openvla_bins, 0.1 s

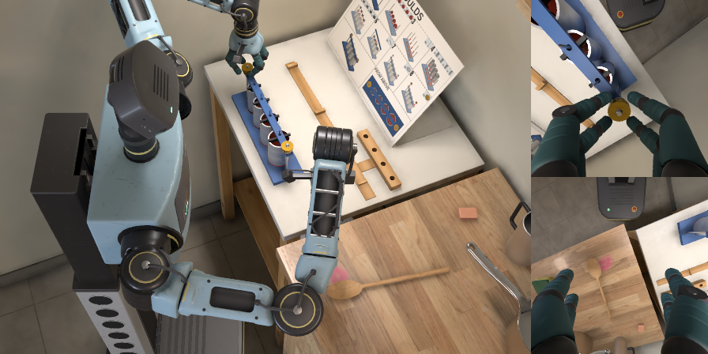R 123 58 1475, 0 53 85, -1 -85 53, 112, tips 19 -66 131, 19 66 131, -19 66 131, -19 -66 131. L -48 -292 1841, 0 53 85, -96 -24 14, 19, tips 19 17 131, 19 -17 131, -19 -18 131, -19 17 131. Base. Camera 1550, 0 -53 -85

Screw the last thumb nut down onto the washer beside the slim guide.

128 128 128 128 128 128 255 128 128 128 128 128 128 128 128 128 128 128 128 128 128 129 128 129 129 17 128 128 128 128 128 128 128 128 128 128 128 128 128 128 128
